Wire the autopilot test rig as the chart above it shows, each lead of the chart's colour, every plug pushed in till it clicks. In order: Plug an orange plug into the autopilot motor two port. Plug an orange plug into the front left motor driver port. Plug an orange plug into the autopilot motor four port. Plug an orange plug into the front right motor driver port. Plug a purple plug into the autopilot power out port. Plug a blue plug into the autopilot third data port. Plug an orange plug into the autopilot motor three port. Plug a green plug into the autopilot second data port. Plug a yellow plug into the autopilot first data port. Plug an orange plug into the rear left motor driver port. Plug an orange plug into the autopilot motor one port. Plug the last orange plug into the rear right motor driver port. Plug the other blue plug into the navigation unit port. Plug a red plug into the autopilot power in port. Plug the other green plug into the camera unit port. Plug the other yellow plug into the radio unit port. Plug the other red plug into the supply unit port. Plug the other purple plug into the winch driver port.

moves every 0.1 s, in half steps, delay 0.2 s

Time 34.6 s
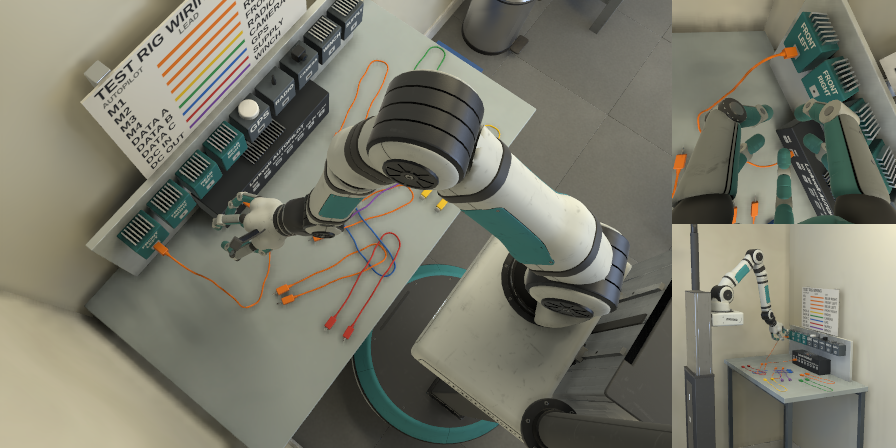C573 R457767330426568503521519596052t500466647i532490647m520528647r480528647l468490646e528626318

R564516555498466504500
R567518558498468504500
R571518558498468504500
R573518559498466504500
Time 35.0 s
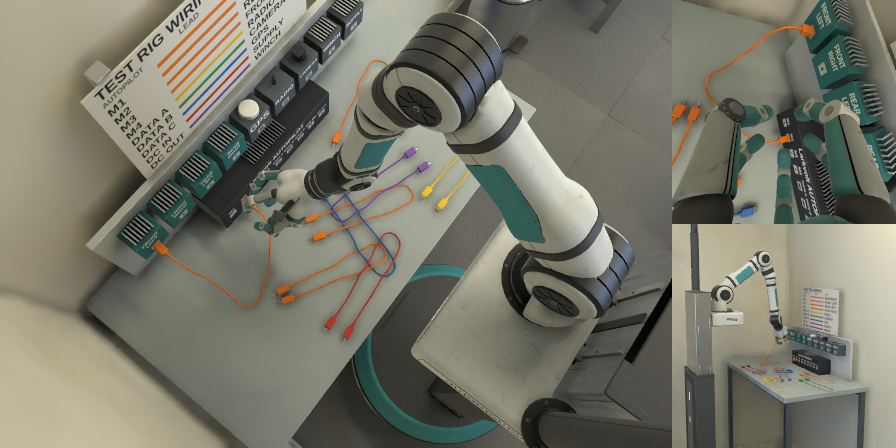C573 R471771342426566484497519598052t500466647i532490647m520528647r480528647l468490646e536630337

R577518561499464502500
R579520562499462502500
R576520563501458503500
R573520564502454501500
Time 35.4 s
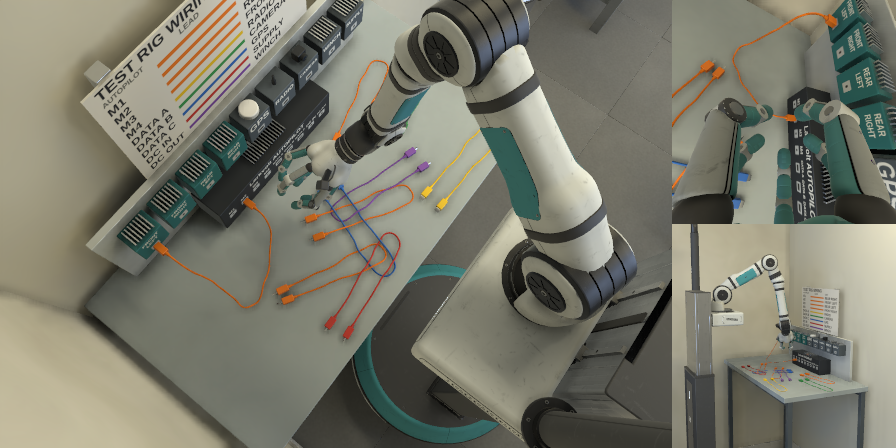C573 R488775355432564465470520593052t500466647i532490647m520528647r480528647l468490646e547637354

R571520563502450501500
R569520559501450498500
R564518555500452496500
R554516547499456493500
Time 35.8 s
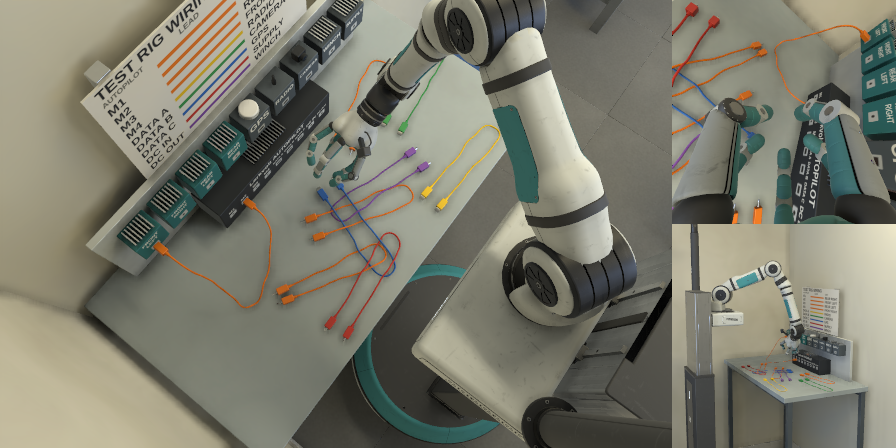C573 R505780369448564443439519577052t500466647i532490647m520528647r480528647l468490646e555648365

R546514539499464493500
R532514525501474494500
R521512515500482496500
R510506507
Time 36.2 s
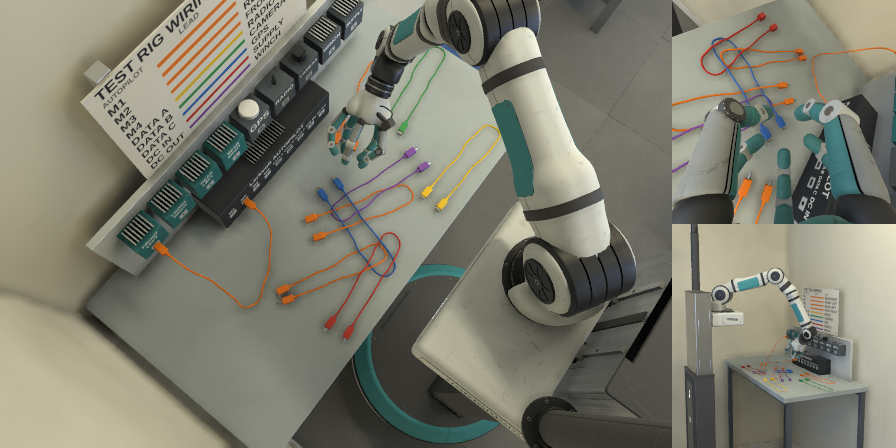C573 R516784378468565431422522558052t500466647i532490647m520528647r480528647l468490646e557657369

hold
hold
hold
hold
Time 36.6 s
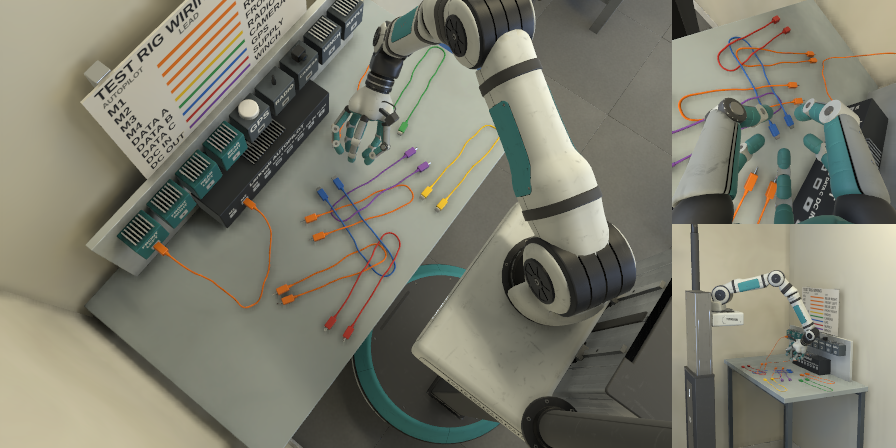C573 R517785379471565430420523555052t500466647i532490647m520528647r480528647l468490646e557659370

hold
R498500495
hold
hold
hold
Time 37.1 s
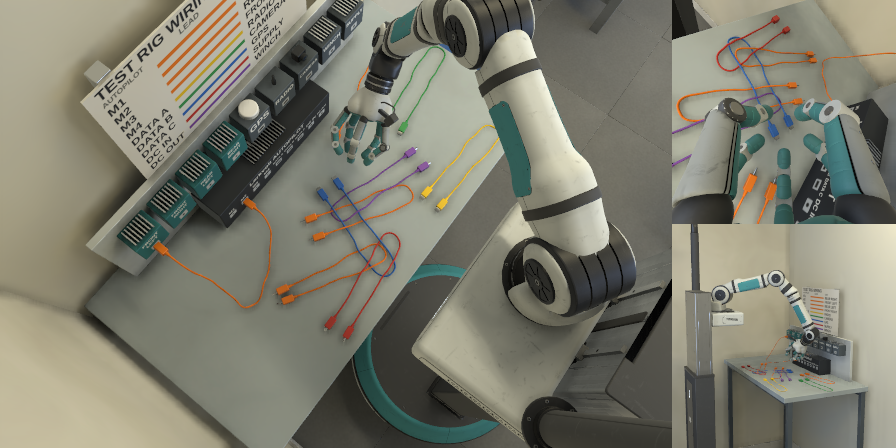C573 R517785378471565430420523555052t500466647i532490647m520528647r480528647l468490646e557659370

B502496500
B508486500
B516472500
B522463500
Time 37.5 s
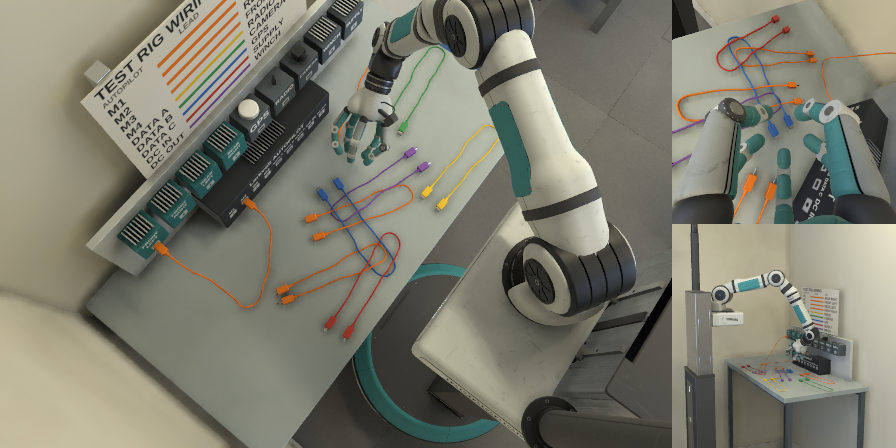C573 R517785380471566430420523555052t500466647i532490647m520528647r480528647l468490646e557659373

B523462500
B519468500
B512480500
hold
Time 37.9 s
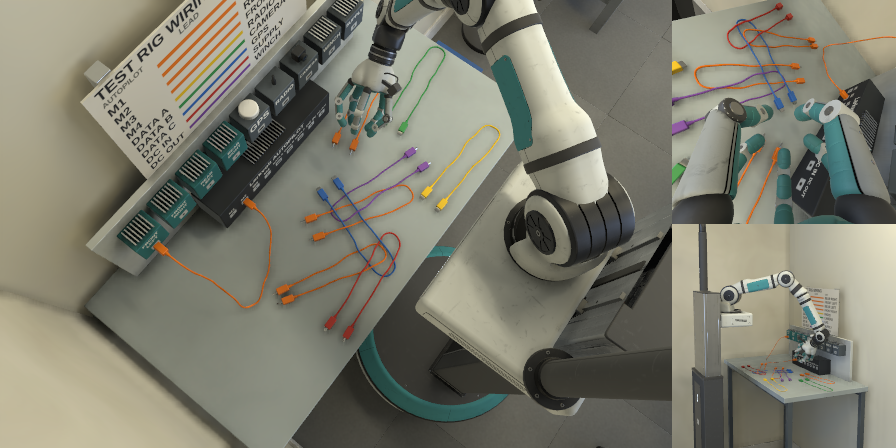C573 R520786400471565430420524555052t500466647i532490647m520528647r480528647l468490646e559659391

hold
hold
hold
hold
